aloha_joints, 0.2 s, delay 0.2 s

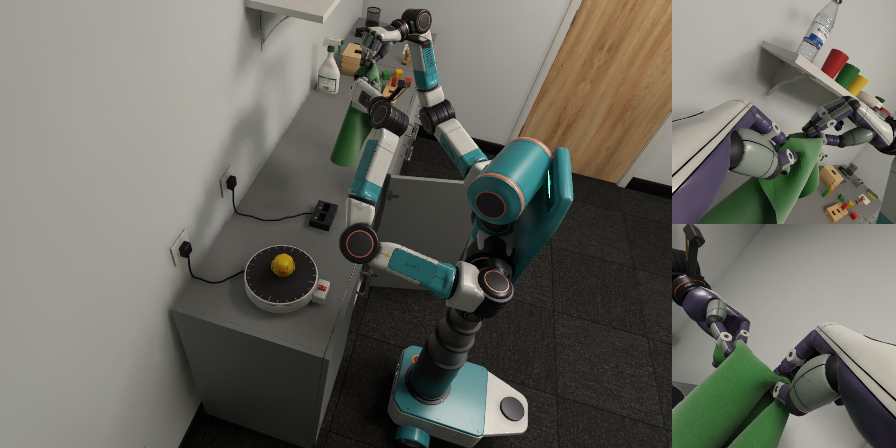R joints 100 49 -21 70 106 -90 -21, 522 -308 1418, 38 54 -75, 43 62 66, 0, tips 15 38 122, 23 49 119, 6 50 124, -8 29 64, -17 31 56. L joints 101 5 -50 94 56 -60 107, 482 -236 1397, -5 -95 -30, -98 10 -14, 0, tips 18 -47 122, 22 -59 122, 5 -44 121, -12 -48 119, -28 -50 106. Torso joints 366. Camera 303 941 2086, 13 -66 -74, -95 -28 9
[1.761, 0.092, -0.873, 1.643, 0.975, -1.055, 1.861, 0.00, 0.018, -0.047, 0.122, 0.022, -0.059, 0.122, 0.005, -0.044, 0.121, -0.012, -0.048, 0.119, -0.028, -0.050, 0.106, 1.739, 0.859, -0.365, 1.221, 1.852, -1.567, -0.361, 0.00, 0.015, 0.038, 0.122, 0.023, 0.049, 0.119, 0.006, 0.050, 0.124, -0.008, 0.029, 0.064, -0.017, 0.031, 0.056, 0.366]

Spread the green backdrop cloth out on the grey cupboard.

[2.030, -0.032, -0.935, 1.296, 1.106, -1.087, 1.614, 0.00, 0.022, -0.088, 0.091, 0.019, -0.032, 0.110, 0.005, -0.035, 0.116, -0.012, -0.048, 0.119, -0.028, -0.050, 0.106, 1.792, 0.899, -0.360, 1.137, 1.809, -1.586, -0.393, 0.00, 0.022, 0.080, 0.094, 0.018, 0.030, 0.109, 0.003, 0.026, 0.108, -0.008, 0.029, 0.063, -0.017, 0.031, 0.057, 0.366]
